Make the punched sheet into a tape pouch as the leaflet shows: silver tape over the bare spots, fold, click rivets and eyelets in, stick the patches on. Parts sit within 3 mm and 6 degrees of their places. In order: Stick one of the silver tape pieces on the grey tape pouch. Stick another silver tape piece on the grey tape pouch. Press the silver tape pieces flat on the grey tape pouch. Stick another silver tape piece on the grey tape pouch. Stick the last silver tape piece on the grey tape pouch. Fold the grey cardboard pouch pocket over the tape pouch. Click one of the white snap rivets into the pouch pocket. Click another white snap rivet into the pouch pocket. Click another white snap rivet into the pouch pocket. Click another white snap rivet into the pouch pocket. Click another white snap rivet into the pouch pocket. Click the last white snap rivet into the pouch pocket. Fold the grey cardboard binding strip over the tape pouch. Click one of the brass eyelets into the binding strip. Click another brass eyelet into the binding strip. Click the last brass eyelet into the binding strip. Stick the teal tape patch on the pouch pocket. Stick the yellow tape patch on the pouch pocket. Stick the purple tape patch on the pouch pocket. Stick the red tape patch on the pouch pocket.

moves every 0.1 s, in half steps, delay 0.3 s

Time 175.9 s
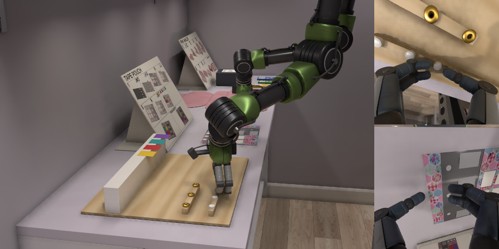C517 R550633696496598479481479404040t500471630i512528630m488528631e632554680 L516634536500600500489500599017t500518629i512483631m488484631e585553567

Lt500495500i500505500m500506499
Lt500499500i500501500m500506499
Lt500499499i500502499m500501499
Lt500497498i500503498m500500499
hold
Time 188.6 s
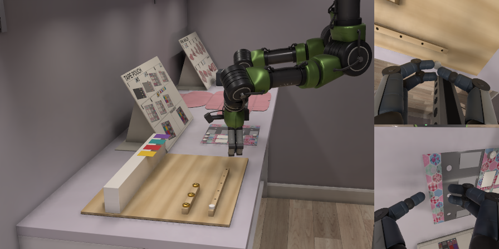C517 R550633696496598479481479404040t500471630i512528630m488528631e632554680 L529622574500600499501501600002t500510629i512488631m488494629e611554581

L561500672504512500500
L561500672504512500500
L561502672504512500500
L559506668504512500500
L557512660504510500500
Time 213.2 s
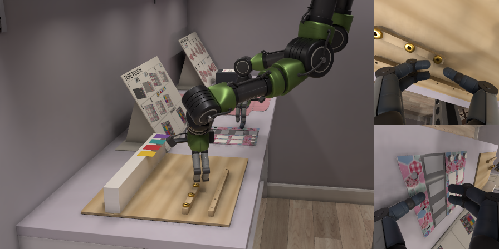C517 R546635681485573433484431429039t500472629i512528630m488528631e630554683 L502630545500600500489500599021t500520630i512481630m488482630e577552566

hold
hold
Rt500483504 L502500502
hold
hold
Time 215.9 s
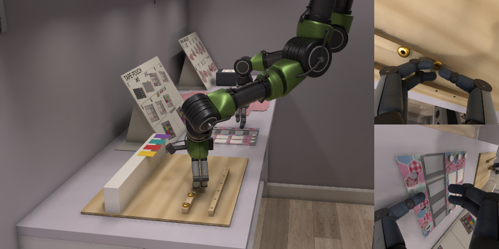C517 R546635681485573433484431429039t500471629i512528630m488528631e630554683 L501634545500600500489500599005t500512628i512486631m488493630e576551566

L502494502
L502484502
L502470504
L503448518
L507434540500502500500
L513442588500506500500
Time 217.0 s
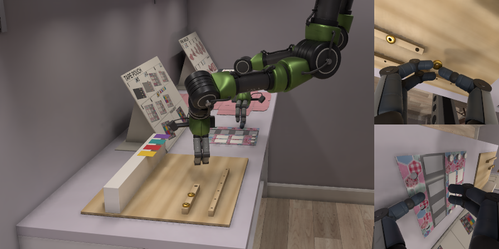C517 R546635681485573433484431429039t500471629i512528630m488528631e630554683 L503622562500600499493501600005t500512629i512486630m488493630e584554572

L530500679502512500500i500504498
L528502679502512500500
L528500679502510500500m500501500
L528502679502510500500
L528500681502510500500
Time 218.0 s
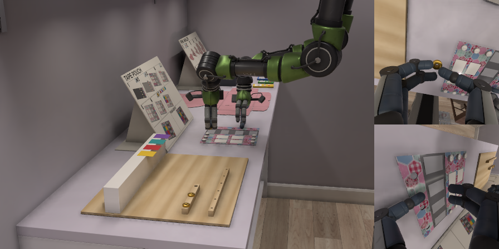C517 R546635681485573433484431429039t500471629i512528630m488528631e630554683 L516622639500600498509502600004t500511629i512486631m488495629e591555582

L526504677502510500500
L525512665502510500500
L522528631502510500500
L515546591
L506556548502504500500
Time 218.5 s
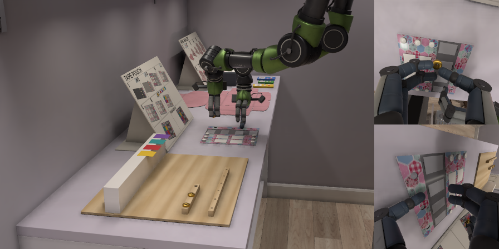C517 R546635681485573433484431429039t500471630i512528630m488528631e630554683 L522623677500600499517501599004t500511629i512486631m488495629e579551598

Rt500482504 L501552520
L500534504
hold
Lt500498499m500499500
Lt500499500i500503499m500498501
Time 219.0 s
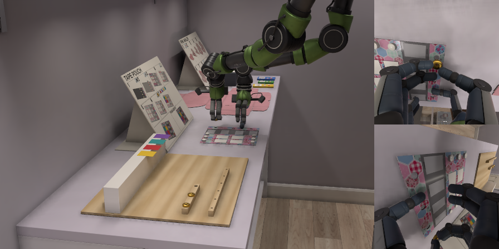C517 R546635681485573433484431429039t500472630i512528630m488528631e630554683 L524632693500600499521501598004t500511629i512486631m488495629e570543614

Rt500482504
hold
Rt500481504 Lt500498499
hold
hold
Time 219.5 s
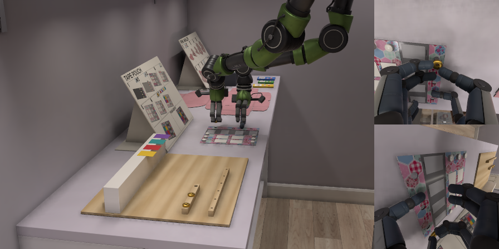C517 R546635681485573433484431429039t500472630i512528630m488528631e630554683 L524633693500600500521500598005t500512629i512486631m488493630e570543614

hold
hold
L500502500
Rt500481503
hold
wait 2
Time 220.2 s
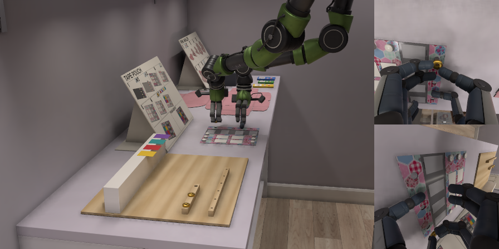C517 R546635681485573433484431429039t500471630i512528630m488528631e630554683 L524634693500600500521500598005t500512629i512486631m488493630e570543614

L500510498
L500520498
L500524498
Rt500482504 L500522500
L500518498
L500514500
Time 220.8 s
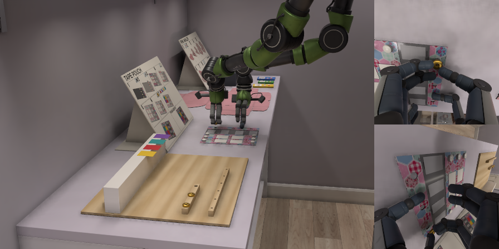C517 R546635681485573433484431429040t500471629i512528630m488528631e630554683 L524636692500600500521500598005t500512629i512486631m488493630e569542615

L500510500
L500508500
hold
hold
L500504500500500500500t500498499m500501500
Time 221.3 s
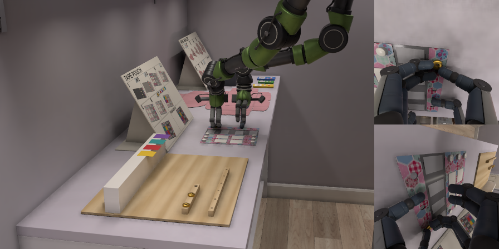C517 R546635681485573433484431429040t500471629i512528630m488528631e630554683 L524639692500600500521500598005t500512629i512486631m488493630e567540617

Lt500497499i500503499
Li500504499
Lt500497498m500501499
Lt500496498m500501499
Lt500497499i500503499
L500502498t500499500i500501500m500500501
L500500498t500501500i500499500m500499501
Rt500482505 Lt500503500i500498500m500497501
L500498498t500504500i500496500m500496500
L500494500t500505500i500495500m500495500
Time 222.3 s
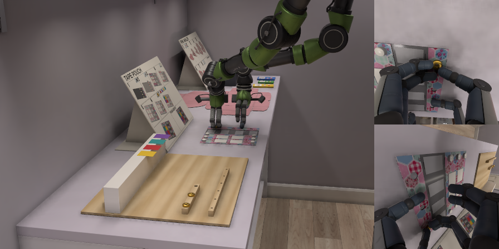C517 R546635681485573433484431429040t500471629i512528630m488528631e630554683 L524639692500600500521500598004t500511629i512486631m488494630e567540617

L500490500t500506500m500490500
L500478500i500499500
L500464498
L498440490t500501501
R504510500t500482504 L497426472500498500500
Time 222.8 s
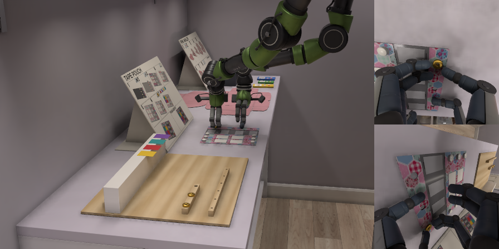C517 R546635681485573433484431429039t500471630i512528630m488528631e630554683 L524638692500600500521500598017t500518629i512481631m488486630e568541617

R502504494 L488432426500494500500
R502496490 L482452377500492500500
R500486488 L475474341498490500500
R502476496 L473484329498490500500
R507470526498504500500t500489502 L473490325498490498500
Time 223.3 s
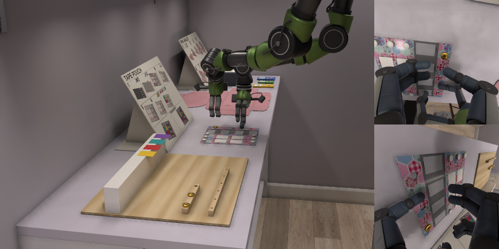C517 R546634681485573433484431429041t500469630i512528630m488528631e630554683 L523625685500600500519500598021t500520630i512481631m488482630e574547607

R514466562498508500500t500492501 L473492325500490500500
R519460601500514500500t500507499 L473494325500490500500
R522456623500518502500t500514497 L473494325498490500500
R522456625500518500500t500514496 L473494325498490500500
R520462615500516500500t500509497 L473494325498490500500
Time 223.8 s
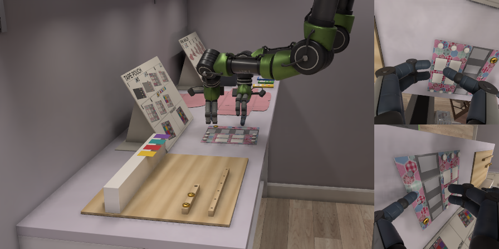C517 R547629686483572433482431430055t500455634i512528630m488528631e632554683 L516622648500600501512499599021t500520630i512481631m488482630e586554587

R515474591500512500500 L473494325498490500500
R512488564502510500500 L471494325498492500500
R509496536 L472492323498492500500
L472494323498490500500
L473494323498490500500
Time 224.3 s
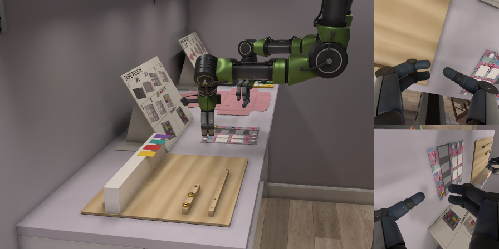C517 R551621711475571435475430433040t500470630i512528630m488528631e631554687 L510620610500600501504499600021t500520630i512481631m488482630e594555579

L472494323496490500500
L471492325496490500500
L471492325498490500500
L471494325498490500500
L473498329498492500500
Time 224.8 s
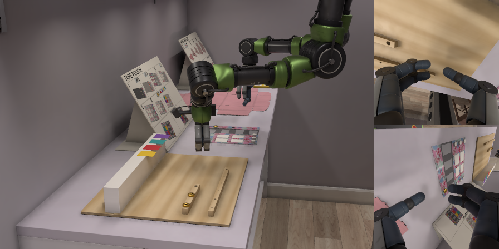C517 R552620714474572436473431433040t500471630i512528630m488528631e631554688 L504619572500600501497499600021t500520630i512481631m488482630e590555576

L479520353498492500500
L484542385498494500500
L492558432498494500500
L497558468
L500550492
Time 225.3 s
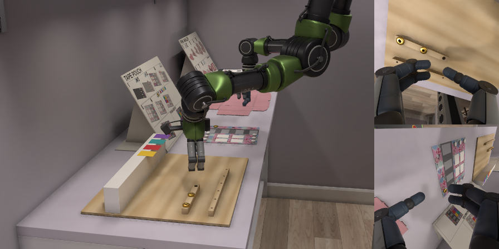C517 R552620714474572436473431433040t500471630i512528630m488528631e631554688 L498620537500600501491499600021t500520630i512481631m488482630e575551564

L502538500
L502528500
L502522500
L502516500
L502512500
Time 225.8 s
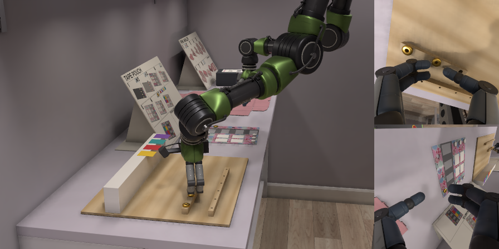C517 R552621714474572436473431433040t500471630i512528630m488528631e631554688 L497631531500600500489500599021t500520630i512481631m488482630e568548558

hold
hold
hold
hold
hold
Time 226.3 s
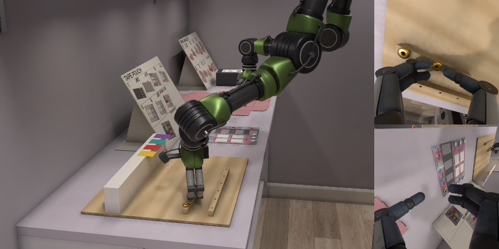C517 R552621714474572436473431433040t500471630i512528630m488528631e631554688 L497634531500600500489500599021t500520630i512481631m488482630e567547557

hold
hold
L504500500
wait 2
L506500500t500495500i500505500m500504501
L508500500
Lt500495500i500505500m500505500
Lt500495500i500505500m500505500
Lt500495500i500501500m500505500
Lt500501500m500505500
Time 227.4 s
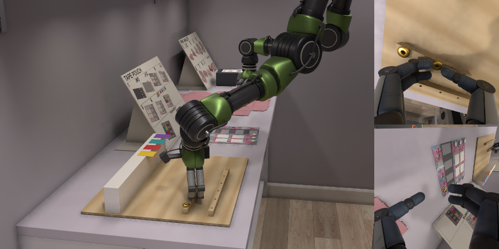C517 R552621714474572436473431433040t500471630i512528630m488528631e631554688 L498634531500600500489500599013t500516629i512485631m488485631e568547557

L502500500t500501500i500500499m500505500
Lm500505500
Lt500499499i500502499m500500499
Lt500496498i500503499m500500498
Lm500500499
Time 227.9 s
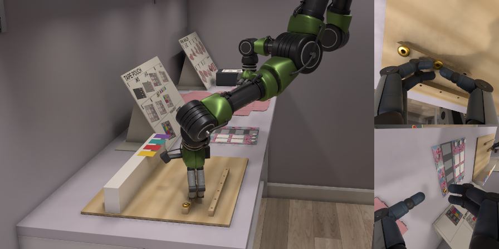C517 R552621714474572436473431433040t500471630i512528630m488528631e631554688 L498634531500600500489500599008t500514629i512486631m488492631e568547557

hold
Li500503499
L502498500
L502496500
L502492500
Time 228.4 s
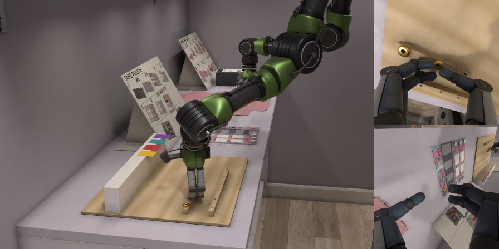C517 R552621714474572436473431433040t500471630i512528630m488528631e631554688 L498634531500600500489500599005t500513629i512486631m488493630e568547557

L502482500
L504470502t500497498i500504498m500501499
L505448516t500498500i500503499
L513432538500502500500t500499500m500499500
L525442585500506500500m500499501
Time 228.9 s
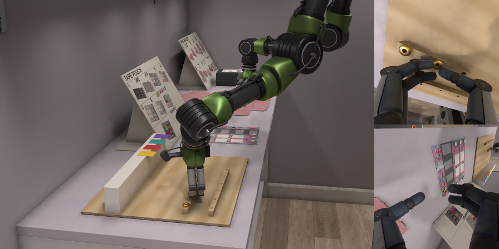C517 R552621714474572436473431433040t500471630i512528630m488528631e631554688 L498633530500600500489500599005t500512629i512486631m488493630e568547557

L538462629500508500500
L547484662500510500500t500498499
L549492672502510500500m500501500
L551498674502510500500t500497498i500503498
L551500674502510500500i500504498m500501499
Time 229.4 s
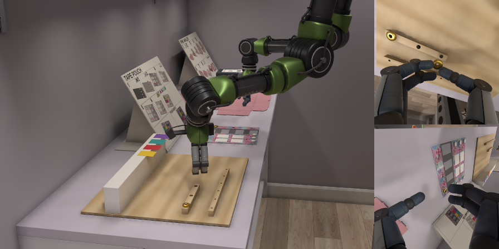C517 R552621714474572436473431433040t500471630i512528630m488528631e631554688 L502622546500600499492501600005t500512629i512487631m488493630e578552566

L551500672502510500500m500501499
L549500672502510500500
L549500672502510500500
L549500672502510500500
L549500672502510500500
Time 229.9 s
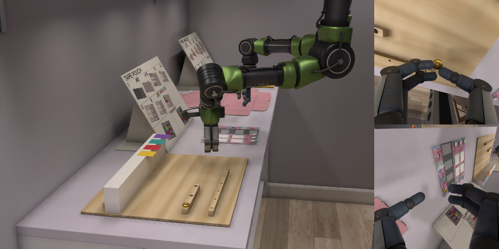C517 R552621714474572436473431433040t500471630i512528630m488528631e631554688 L513622584500600499500501600004t500512629i512487631m488494629e596555577

L549500672504510500500
L549500674504510500500
L549500674504510500500
L549500674504510500500
L549500674502510500500
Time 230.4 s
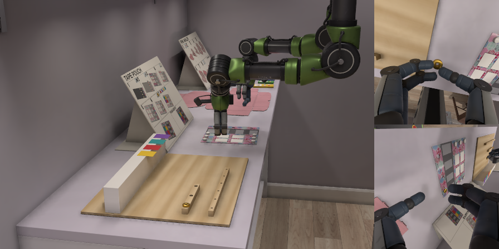C517 R552621714474572436473431433040t500471630i512528630m488528631e631553688 L523622621500600499507501600004t500512629i512487631m488494629e603555577

L549500674502510500500
L549500674502510500500
L547504670504508500500
L545510657504508500500
L536528625504508500500
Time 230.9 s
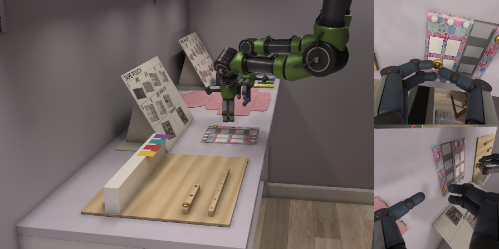C517 R552621714474572436473431433040t500471630i512528630m488528631e631554688 L533622659500600498515502599004t500512629i512487631m488494629e594555582

L525544587
L513554544502504500500
L505550518
L502532502
L500514498
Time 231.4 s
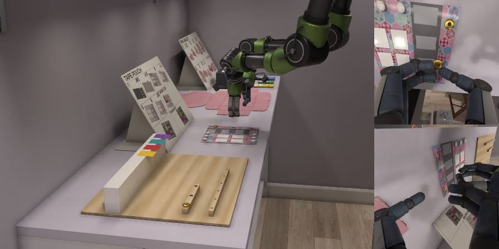C517 R552621714474572436473431433040t500471630i512528630m488528631e631554688 L541628687500600499520501598004t500512629i512487631m488494629e585551599

Lt500498499
Lt500499500i500503499m500499501
hold
hold
hold
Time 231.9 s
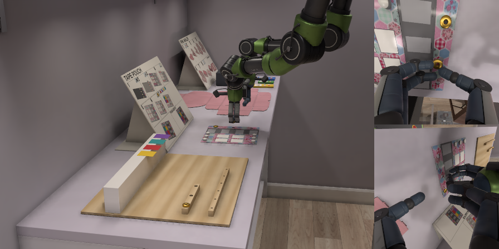C517 R552621714474572436473431433040t500471630i512528630m488528631e631554688 L541633689500600500521500598004t500512629i512487631m488494629e583550603

hold
hold
L500498496
hold
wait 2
L504510504
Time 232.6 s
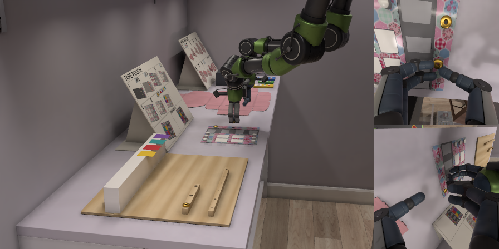C517 R552621714474572436473431433040t500471630i512528630m488528631e631554688 L541633689500600500521500598005t500512629i512487631m488494630e583550603

L506522510500498500500
L506526510
L504522506
L502516500
L502512498
L502508498
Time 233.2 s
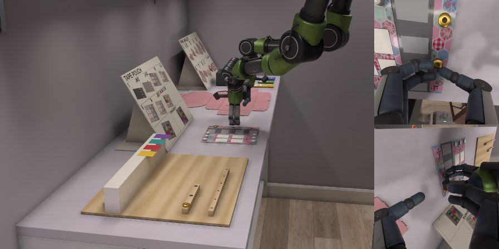C517 R552621714474572436473431433040t500471630i512528630m488528631e631554688 L542636690500600500520500598005t500512629i512487631m488494630e582549605

L500506498
hold
hold
Lt500497499i500503499m500501500
hold
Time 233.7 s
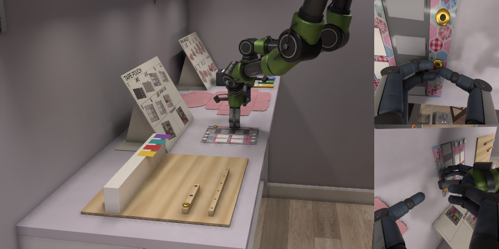C517 R552621714474572436473431433040t500471630i512528630m488528631e631554688 L542639690500600500520500598005t500512629i512487631m488494630e581549606

Lt500497498i500504498
Lt500496498m500501499
hold
Lt500497499i500504499
Lt500499500i500501500
L500498496t500501500i500499500m500499501
Lt500503500i500498500m500497501
Lt500504500i500496500m500495501
L502494498t500505500i500495500m500495500
L502488498t500506500m500490500
L502474498t500504500i500498500
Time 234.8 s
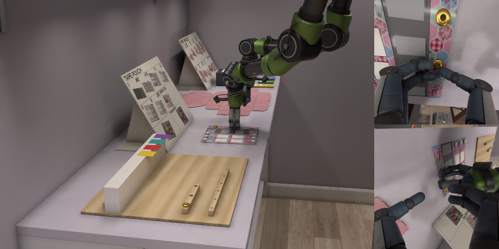C517 R552621714474572436473431433040t500471630i512528630m488528631e631554688 L542639690500600500520500598007t500514629i512485631m488493630e581549606

L500460496m500493501
L498440486500498500500
L493426468
L480432423500494500500
L468450377500494500500
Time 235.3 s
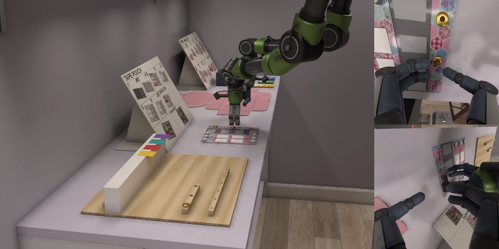C517 R552621714474572436473431433040t500471630i512528630m488528631e631554688 L542635690500600500520500598020t500520629i512481631m488483630e582550604

L459472343500492500500
L455484329500492500500
L455492327498492500500
L455494327498492500500
L455494329498492500500
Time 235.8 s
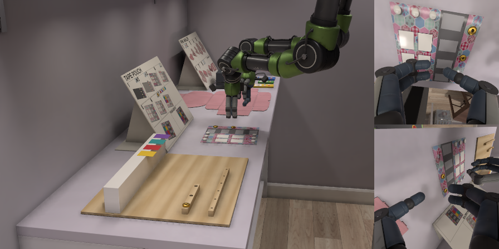C517 R552621714474572436473431433040t500471630i512528630m488528631e631554688 L536623669500600501516499599021t500520629i512481631m488482631e589554589

L455494329498490500500
L455494329498490500500
L455494327498492500500
L455494327498492500500
L453492326498492500500
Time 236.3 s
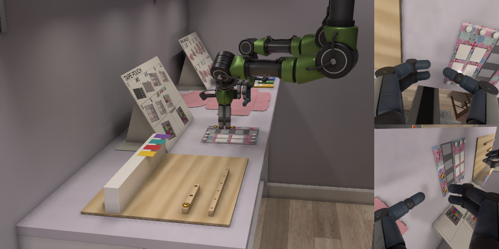C517 R552621714474572436473431433040t500471630i512528630m488528631e631553688 L526621631500600501509499600021t500520629i512481631m488482631e601555577

L453494326498492500500
L453494326496492500500
L455494327496492500500
L455492327496492500500
L455492327498492500500
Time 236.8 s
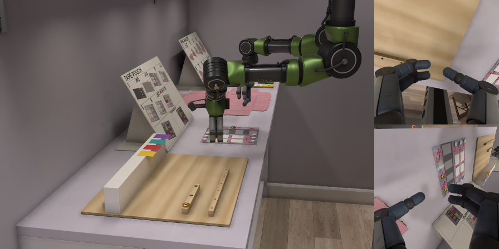C517 R552621714474572436473431433040t500471630i512528630m488528631e631553688 L516620594500600501503499600021t500520629i512481631m488482631e602555578

L453492328498490500500
L453492326498490500500
L453492326498492500500
L455492327498492500500
L455498333498492500500
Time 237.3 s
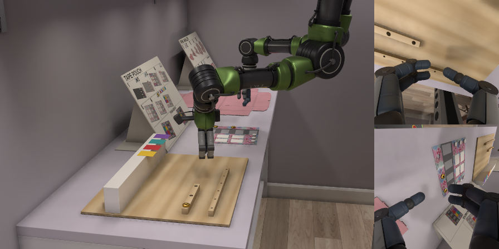C517 R552621714474572436473431433040t500471630i512528630m488528631e631554688 L506619557500600501496499600021t500520629i512481631m488482631e587554573

L462518357498492500500
L471540389498494500500
L486556436498496500500
L495558470
L500548494
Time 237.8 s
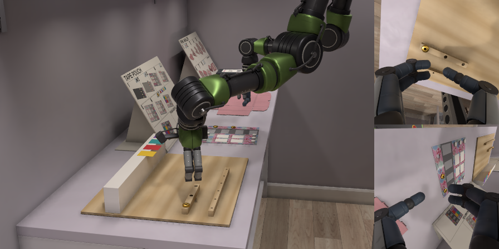C517 R552621714474572436473431433040t500471630i512528630m488528631e631554688 L496620522500600501490499599021t500520629i512481631m488482631e568547555

L502538500
L502526500
L504522500
L502516500
L502512500
